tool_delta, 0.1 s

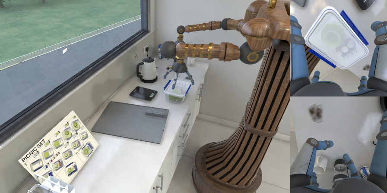R 334 933 2030, 0 100 -2, -55 2 84, 53, tips 0 -37 179, 146 0 158, 0 36 179, -146 0 157. L 271 943 1566, 0 100 0, -90 0 43, 195, tips 0 126 169, 142 0 161, 0 -126 170, -146 0 157. Base. Camera 1102, -1 57 82, 100 2 0

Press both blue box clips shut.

R500500500500500500501t500500500i501500500m500500500r500500500 L500500500500500500499t500500500i504500496m500500500r500500500 B500500500
